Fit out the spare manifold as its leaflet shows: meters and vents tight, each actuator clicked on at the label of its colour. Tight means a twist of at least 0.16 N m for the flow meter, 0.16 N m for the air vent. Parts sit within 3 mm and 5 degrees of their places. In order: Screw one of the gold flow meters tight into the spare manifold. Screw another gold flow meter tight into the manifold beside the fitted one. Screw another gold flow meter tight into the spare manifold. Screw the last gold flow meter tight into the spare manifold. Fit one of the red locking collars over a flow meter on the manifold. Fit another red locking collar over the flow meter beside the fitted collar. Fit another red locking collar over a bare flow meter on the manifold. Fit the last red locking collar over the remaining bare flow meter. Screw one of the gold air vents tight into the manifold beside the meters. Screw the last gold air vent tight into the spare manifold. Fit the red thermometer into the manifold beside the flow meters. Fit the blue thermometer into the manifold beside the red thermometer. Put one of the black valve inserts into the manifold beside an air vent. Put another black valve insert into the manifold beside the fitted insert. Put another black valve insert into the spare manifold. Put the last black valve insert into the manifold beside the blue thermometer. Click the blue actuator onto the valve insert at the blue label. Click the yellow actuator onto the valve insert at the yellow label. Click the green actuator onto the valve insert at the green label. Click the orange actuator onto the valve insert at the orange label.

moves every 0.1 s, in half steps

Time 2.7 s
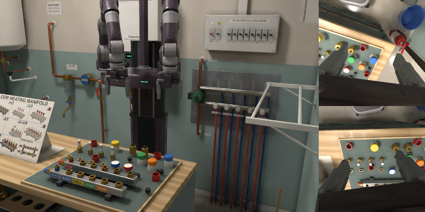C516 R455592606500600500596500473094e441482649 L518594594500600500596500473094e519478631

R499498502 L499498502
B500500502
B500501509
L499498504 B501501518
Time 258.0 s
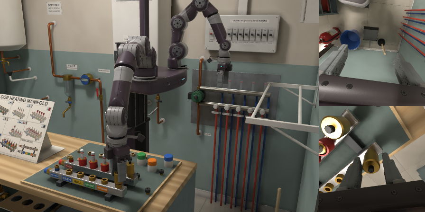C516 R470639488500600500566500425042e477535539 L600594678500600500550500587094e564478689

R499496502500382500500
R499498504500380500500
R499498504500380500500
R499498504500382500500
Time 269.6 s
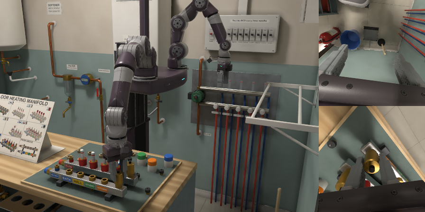C516 R469640488500600500412500452031e477536539 L600594678500600500550500587094e564478689

R499498502500564500500
R499498502500534500500
R499498502500512500500
hold
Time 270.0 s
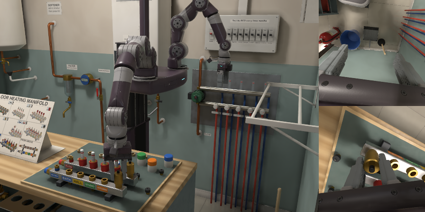C516 R469640488500600500402500480031e477536539 L600594679500600500550500587094e564478689

hold
R499498502500500500514
R499498502500500500512
hold
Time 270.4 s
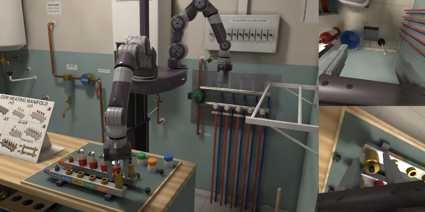C516 R469640488500600500402500481043e477536539 L600594678500600500550500587094e564478689

hold
R500496504500484500500
R501496503500458500500
R501498503500428500500
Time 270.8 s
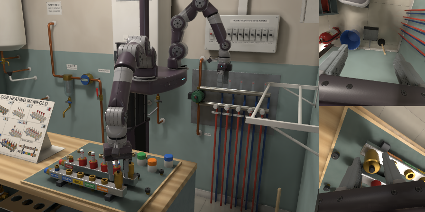C516 R469640488500600500405500467043e477536539 L600594679500600500550500587094e564478689

R499498502500402500500
R499498504500388500500
R499498504500382500500
R499498504500382500500
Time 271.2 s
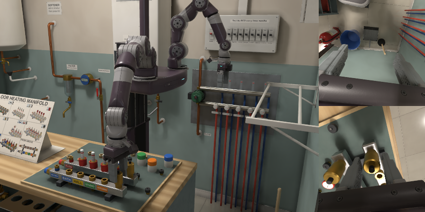C516 R469640488499600500454500411043e477536539 L600594678500600500550500587094e564478689

R499496502500382500500
R499496502501382498500
R499496502501382498500
R499498502500382500500
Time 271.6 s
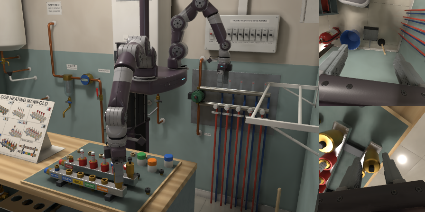C516 R469640488500600500537500407043e477536539 L600594678500600500550500587094e564478689

R501498503500382500500
R501498503500380500500
R499498502500380500500
R499498502500382500500
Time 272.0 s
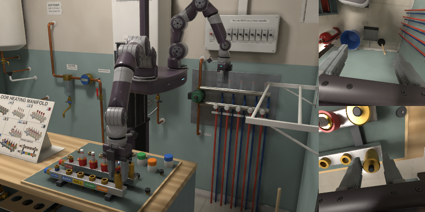C516 R469640488500600500595500467043e477536539 L600594678500600500550500587094e564478689

R499496504500382500500
R499496504500382500500
R499498502500382500500
R501498503500382500500
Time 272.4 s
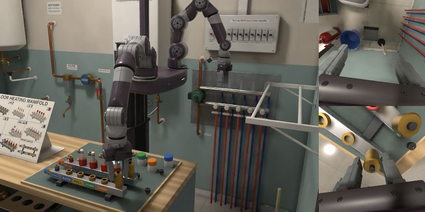C516 R469640488500600500587500550043e477536539 L600594678500600500550500587094e564478689

R501498503500382500500
R499498502500382500500
R499498502500382500500
R499498502500382500500
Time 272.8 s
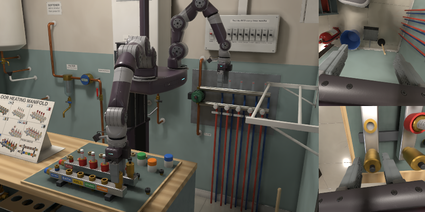C516 R469640488500600501520499598043e477536539 L600594678500600500550500587094e564478689

R501496503498382499500
R501496503498396499500
R499496504500420500500
R499498504500452500460
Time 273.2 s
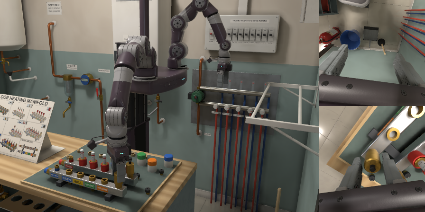C516 R470640488500600500449500586043e477536539 L600594678500600500550500587094e564478689

R499498502500478500460
R499498502500494500466
hold
R500498500498516499500
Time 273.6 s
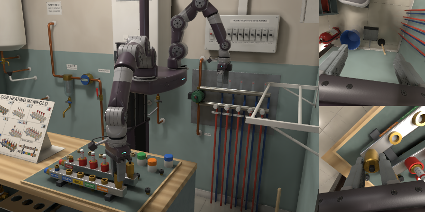C516 R469640488500600501440500580031e477536539 L600594679500600500550500587094e564478689

R500498500498542499500
R500498500500570500500
R500498500500594500500
R500498500499606502500
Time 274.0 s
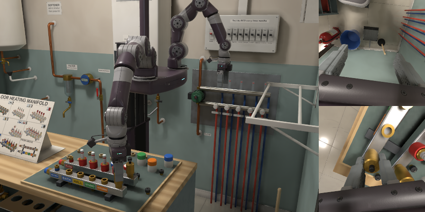C516 R469640488500600500481500598031e477536539 L600594679500600500550500587094e564478689

R500498500499612502500
R500498500500612500500
R500498500499612502500
R500498500499612502500
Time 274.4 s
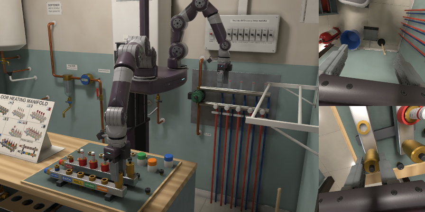C516 R469640488500600500557500582031e477536539 L600594679500600500550500587094e564478689

R500498500500614500500
R500498500500612500500
R500498500500612500500
R500498500500612500500
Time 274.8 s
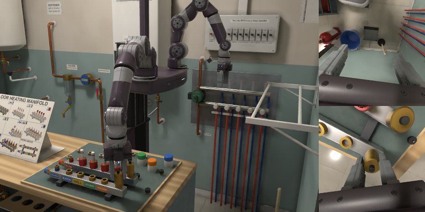C516 R469640488500600500599500516031e477536539 L600594679500600500550500587094e564478689

R502498501500612500500
R502498501500612500500
R500498500500612500500
R500498500500614500500
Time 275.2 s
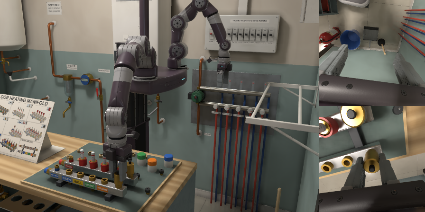C516 R469640488500600500580500440031e477536539 L600594679500600500550500587094e564478689

R499498502500612500500
R499498502500612500500
R499498502500612500500
R500496500500612500500
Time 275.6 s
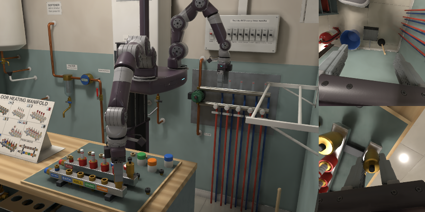C516 R469640488500600500513500401031e477536539 L600594679500600500550500587094e564478689

R500496500500612500500
R502498501500602500500
R501498503500580500500
R501498503500550500500
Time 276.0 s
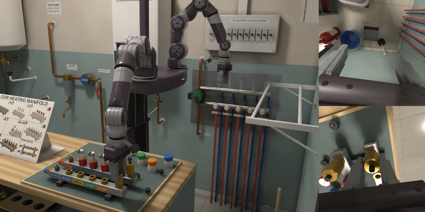C516 R469640488500600500447500415031e477536539 L600594679500600500550500587094e564478689

R499498502500524500500
hold
hold
hold
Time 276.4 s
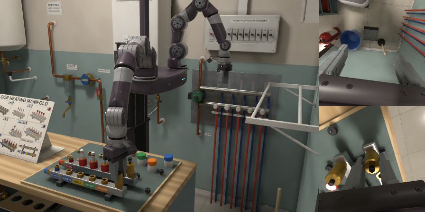C516 R470640488500600500440500420031e477536539 L600594679500600500550500587094e564478689

R499498502500504500514
hold
hold
hold
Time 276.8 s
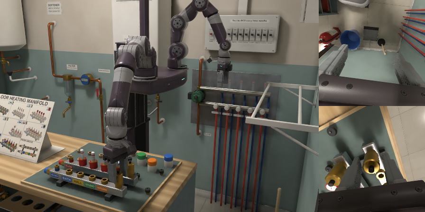C516 R469640488500600500439500421045e477536539 L600594678500600500550500587094e564478689

R500490504
R501480503
R501464503
R501448503
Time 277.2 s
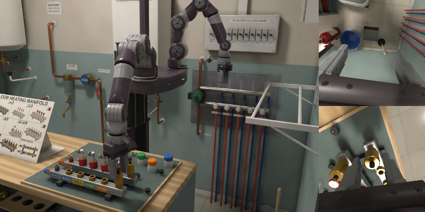C516 R470635488500600500439500421045e477533539 L600594678500600500550500587094e564478689

R500442513500492500505
R500450534500478500500
R502466565500460500500
R505482596500440500500
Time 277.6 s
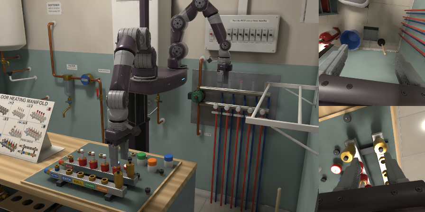C516 R470627496500600499456499410050e477520543 L600594678500600500550500587094e564478689

R505502617502424501506
R508520627502418501500
R508540627503418499500
R508554621503422499500
